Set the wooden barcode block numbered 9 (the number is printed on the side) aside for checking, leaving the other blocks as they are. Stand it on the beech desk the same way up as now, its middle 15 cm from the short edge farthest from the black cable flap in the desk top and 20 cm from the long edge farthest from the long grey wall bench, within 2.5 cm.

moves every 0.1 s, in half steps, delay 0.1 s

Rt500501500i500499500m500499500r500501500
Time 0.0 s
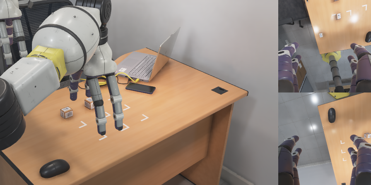C528 R469658520500600500450500587202t529383735i529616735m471616735r471384735e428601413 L374647610500600500550500413202t529617735i529383734m471383734r471617734e287605679

R496506519501498499500t500512500i500488500m500488500r500512500
R493514548501498496500
R490522581504496493500t500510499i500489499m500489499r500511499
R488528601505494488500t500506499i500490499m500490499r500510499
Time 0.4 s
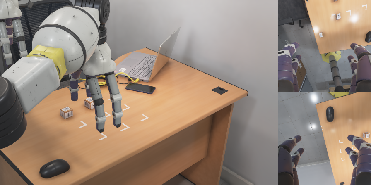C528 R469660526501600501449500586184t529395735i529605735m471605735r471395735e428601416 L374647610500600500550500413202t529617735i529383734m471383734r471617734e287605679

R483530610507492487500t500506500i500489500m500489500r500511500
R484528611508492486500t500506500i500488500m500488500r500512500
R484528614511490485500t500508500i500488500m500488500r500513500
R486530612512490484500t500508500i500488500m500488500r500512500
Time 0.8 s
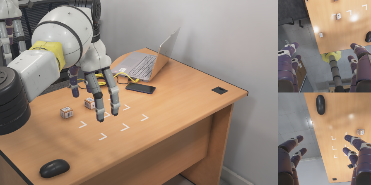C528 R466667552509599506444501583160t529404734i529589734m471589735r471411734e425603435 L374647610500600500550500413202t529617735i529383734m471383734r471617734e287605679

R484530611514490483500t500508500i500488500m500488500r500512500
R484530611514492483500t500508500i500488500m500488500r500513500
R484530614515490484500t500509500i500488500m500488500r500512500
R484530611515490484500t500510500i500488500m500488500r500512500
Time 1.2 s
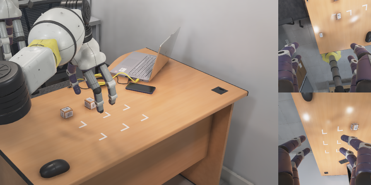C528 R463672572517598512440501580137t529414734i529576734m471576734r471424734e423606446 L373647610500600500550500413202t529617735i529383734m471383734r471617734e287605679

R486530609516490482500t500510500i500488500m500488500r500512500
R486530609516490482500t500510500i500488500m500488500r500512500
R486530609515490484500t500510500i500488500m500488500r500512500
R486530612515490484500t500510500i500488500m500488500r500512500
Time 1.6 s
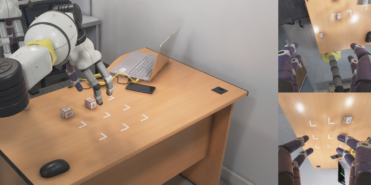C528 R461679594525595521434501575110t529426734i529562734m471562734r471439734e418610459 L374647610500600500550500413202t529617735i529383734m471383734r471617734e287605679

R486530609516492485500t500512500i500495500m500495500r500505500
R486534609515492487500t500512500i500495500m500495500r500505500
R488538607514492485500t500512500
R487544602512494487500t500501500i500496500m500496500r500504500
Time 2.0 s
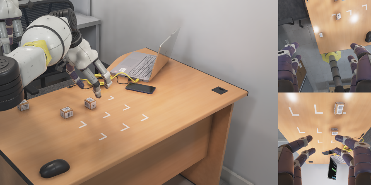C528 R457686620531590530429500571084t529443734i529553735m471553735r471448734e408616479 L374647610500600500550500413202t529617735i529383734m471383734r471617734e287605679

R489546588511496488500t500507499i500485498m500485498r500515498
R492546567510498493500t500503499i500496499m500496499r500504499
R497534541507498493500t500513498i500487497m500487497r500513497
R501516517t500501501i500508501m500508501r500492501
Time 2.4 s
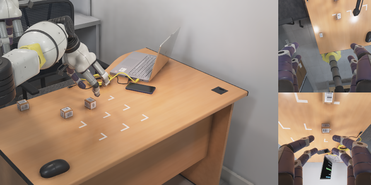C528 R455695634533588534428500569068t529450733i529544733m471544733r471457733e399622491 L374647610500600500550500413202t529617735i529383734m471383734r471617734e287605679

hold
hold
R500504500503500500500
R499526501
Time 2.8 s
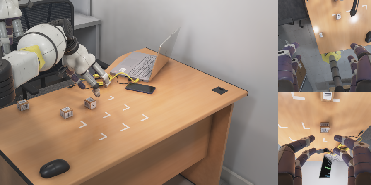C528 R456695635535587536428500569076t529449735i529551734m471551734r471450734e400623490 L374647610500600500550500413202t529617735i529383734m471383734r471617734e287605679

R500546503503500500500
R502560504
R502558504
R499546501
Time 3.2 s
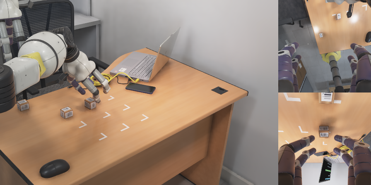C528 R456705635535586537428500569077t529449735i529551734m471551734r471450734e400627490 L374647610500600500550500413202t529617735i529383734m471383734r471617734e287605679

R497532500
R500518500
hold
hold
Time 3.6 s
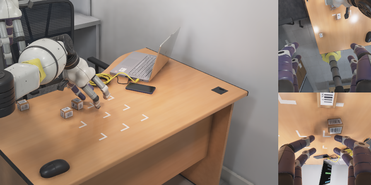C528 R456711636535586537428500569077t529449735i529551734m471551734r471450734e400631490 L374647610500600500550500413202t529617735i529383734m471383734r471617734e287605679

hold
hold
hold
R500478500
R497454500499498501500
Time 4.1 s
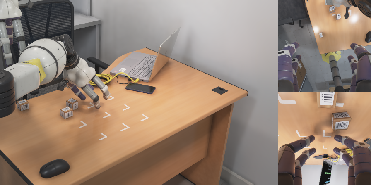C528 R456711636535586537428500569077t529449735i529551734m471551734r471450734e400631490 L374647610500600500550500413202t529617735i529383734m471383734r471617734e287605679

R484438496495490506500
R467446494488480510500
R453468495485476513500
R445488495483476512500
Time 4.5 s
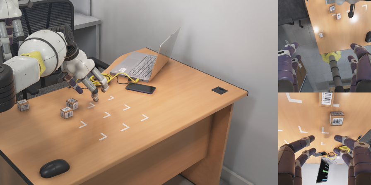C528 R451700635528589536421500562077t529449735i529551734m471551734r471450734e399625491 L373647610500600500550500413202t529617735i529383734m471383734r471617734e287605679

R443498494485478510500
R450500495488482508500
R470502497
R487502499
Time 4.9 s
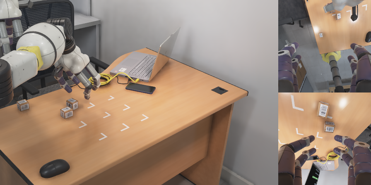C528 R440699633518593531413500550077t529449735i529551734m471551734r471449734e398624493 L374647610500600500550500413202t529617735i529383734m471383734r471617734e287605679

hold
hold
R477510498499488501500
R460522496499480501500
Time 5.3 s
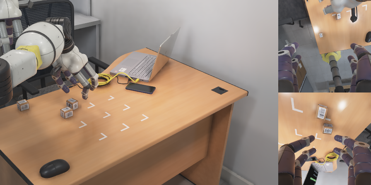C528 R439699633517594530413500550077t529449735i529551734m471551734r471449734e398624493 L373647610500600500550500413202t529617735i529383734m471383734r471617734e287605679

R463542496499482501500
R483554498499490501500
R494552500
R499538499
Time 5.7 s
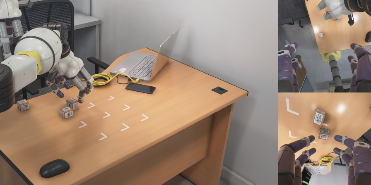C528 R433708633513594531408500540077t529449735i529551734m471551734r471449734e399629491 L374647610500600500550500413202t529617735i529383734m471383734r471617734e287605679

R501518499
hold
hold
hold
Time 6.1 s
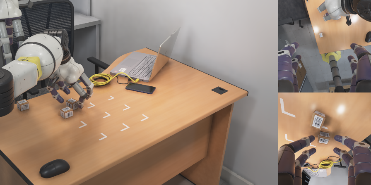C528 R433712633513594531408500540077t529449735i529551734m471551734r471449734e399631491 L374647610500600500550500413202t529617735i529383734m471383734r471617734e287605679

Rt500506500i500494500m500494500r500505500
Rt500512500i500488500m500488500r500512500
Rt500512500
Rt500512500i500488500m500488500r500511500
Rt500512500i500489500m500489500r500511500
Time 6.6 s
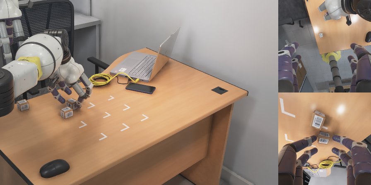C528 R433711633513594531408500540054t529461735i529540734m471540734r471460734e399631491 L374647610500600500550500413202t529617735i529383734m471383734r471617734e287605679

Rt500512500i500489500m500489500r500511500
Rt500503500i500499500m500488500r500511500
Rt500502499i500498499m500494500r500506500
Rt500507497i500490497m500496498r500504498
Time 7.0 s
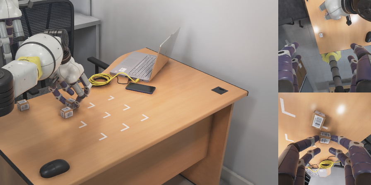C528 R433711632513594531408500540042t529468736i529536735m471527734r471473734e399631491 L374647610500600500550500413202t529617735i529383734m471383734r471617734e287605679

Rt500513496i500482495m500491496r500509496
R499496499t500516495i500476493m500486494r500514494
R499478499i500477493
R500456494t500517495i500476493m500492497r500508497
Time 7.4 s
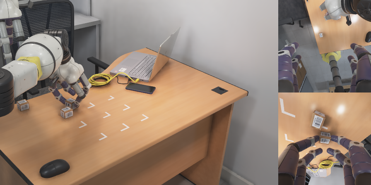C528 R433711632513594531408500540039t529469735i529534735m471515730r471484730e399630490 L374647610500600500550500413202t529617735i529383734m471383734r471617734e287605679

R498436476500498500500m500497499
R495432449
R496454419499494501500
R494478401500492503500
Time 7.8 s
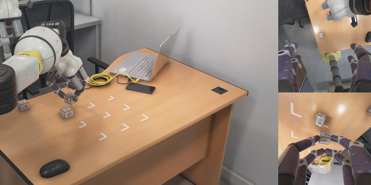C528 R432700628514594531408501540039t529470735i529534735m471512728r471488728e404625484 L373647610500600500550500413202t529617735i529383734m471383734r471617734e287605679

R493498393499490504500
R492502391497488506500e555498390
R490502390496486507500
R492502389496486504500
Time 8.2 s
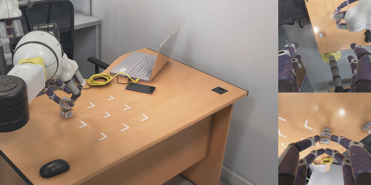C528 R430697604513593534406501533039t529470735i529534735m471512728r471488728e421623455 L373647610500600500550500413202t529617735i529383734m471383734r471617734e287605679

R493504390496488504500
R492504391495488506500
R492502391495488506500
R493502390495488506500
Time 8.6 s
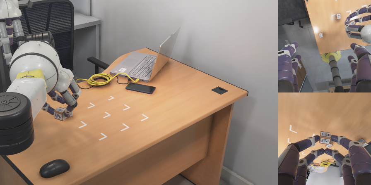C528 R428697582511593535403502525039t529470735i529534735m471512728r471488728e427624433 L374647610500600500550500413202t529617735i529383734m471383734r471617734e287605679

R492504389496488504500
R490506393496490504500
R491516404496492504500
R494528418496492504500
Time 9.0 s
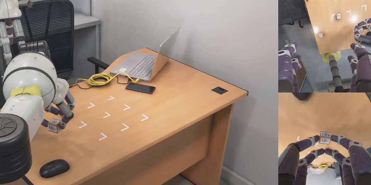C528 R427698563508593535402502519039t529470735i529534735m471512728r471488728e430625416 L374647610500600500550500413202t529617735i529383734m471383734r471617734e287605679

R497542448e500514453
R499544475
R498530496
hold
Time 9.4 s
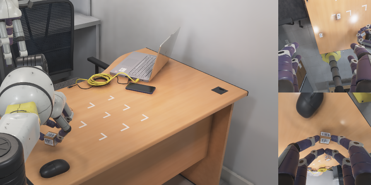C528 R426705551506594535401500515039t529470735i529534735m471512728r471488728e430629404 L374647610500600500550500413202t529617735i529383734m471383734r471617734e287605679

R500500500
hold
R500502500
R500512500
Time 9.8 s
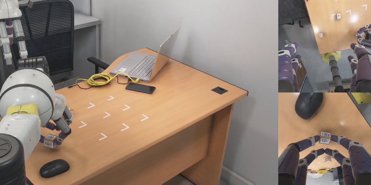C528 R426706551505594534401500515039t529470735i529534735m471512728r471488728e430629405 L374647610500600500550500413202t529617735i529383734m471383734r471617734e287605679

R500522500
R500526500499500501500
R501524499
R500518500
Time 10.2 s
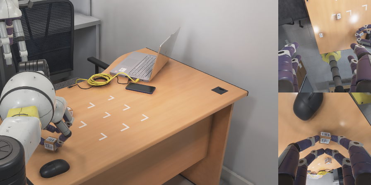C528 R426709551505594534401500515039t529470735i529534735m471512728r471488728e430631405 L374647610500600500550500413202t529617735i529383734m471383734r471617734e287605679

R499514499
R500506500
hold
hold
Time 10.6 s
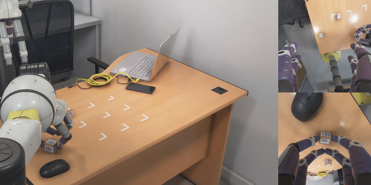C528 R426712551505594533401500515038t529470735i529534735m471512728r471488728e430632405 L373647610500600500550500413202t529617735i529383734m471383734r471617734e287605679

R500500500
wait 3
Rt500514495i500480494r500501500
Rt500506498i500491498m500499500
Rt500499500i500501500m500501500r500499500
Rt500497500i500503500m500503500r500497500
Rt500496500i500505500m500505500r500495500
Rt500487499i500513499m500522503r500479503
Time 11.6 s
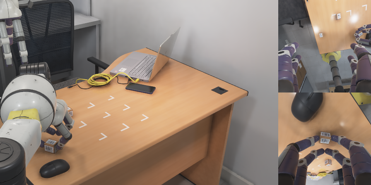C528 R426712551505594533401500515045t529467735i529537735m471514728r471485728e430632405 L374647610500600500550500413202t529617735i529383734m471383734r471617734e287605679

Rt500482499i500519499m500531505r500469505
Rt500486500i500511500m500529505r500471505
Rt500494500i500503500m500518503r500482503
Rm500508501r500492501
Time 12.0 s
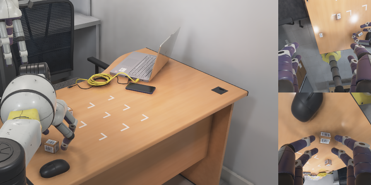C528 R426712551505594533401500515077t529450735i529552735m471546734r471454734e430632405 L374647610500600500550500413202t529617735i529383734m471383734r471617734e287605679

Rm500504501r500496501
R500484500
R500462500
R500432500
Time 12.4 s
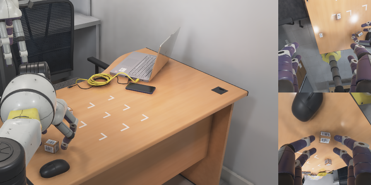C528 R426710551505594534401500515075t529450735i529551735m471550735r471450735e430632405 L374647610500600500550500413202t529617735i529383734m471383734r471617734e287605679

R497414500
R499404501
R499404501
R501414501e499448510
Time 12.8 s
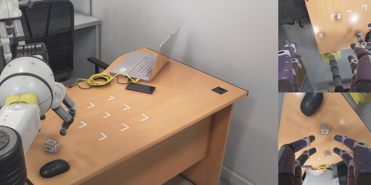C528 R425692551505594534401500515075t529450735i529550735m471550735r471450735e430624405 L373647610500600500550500413202t529617735i529383734m471383734r471617734e287605679

R501428501
R500454500
hold
hold
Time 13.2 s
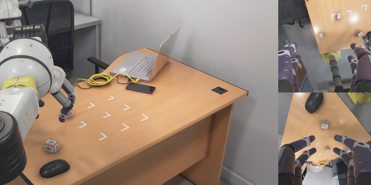C528 R426679551505594533401500515075t529450735i529550735m471550735r471450735e430616406 L373647610500600500550500413202t529617735i529383734m471383734r471617734e287605679

hold
hold
hold
hold
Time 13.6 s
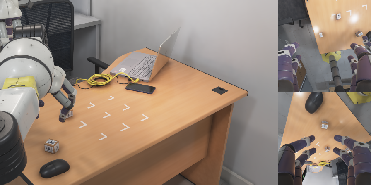C528 R426680551505594533401500515075t529450735i529550735m471550735r471450735e430616406 L374647610500600500550500413202t529617735i529383734m471383734r471617734e287605679

hold
hold
hold
hold
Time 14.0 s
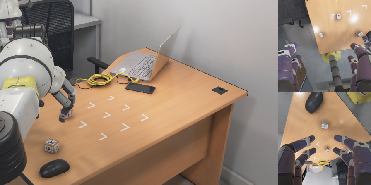C528 R426680551505594533401500515075t529450735i529550735m471550735r471450735e430616406 L374647610500600500550500413202t529617735i529383734m471383734r471617734e287605679

done
